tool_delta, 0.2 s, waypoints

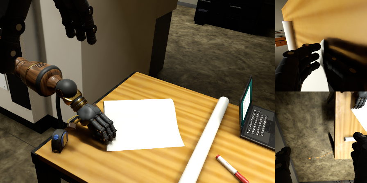R -120 157 359, 0 100 0, 48 0 88, 126, tips 0 -75 145, 23 74 147, 0 74 147, -23 74 147. L -51 644 675, 69 60 -40, -48 80 36, 6, tips 0 12 145, 23 -10 146, 0 -12 147, -23 -9 146. Camera 672, 5 54 84, 100 -9 0

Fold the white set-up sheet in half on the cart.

R501500500 L524499488501500499511t500506500i500494500m500496500r500493501
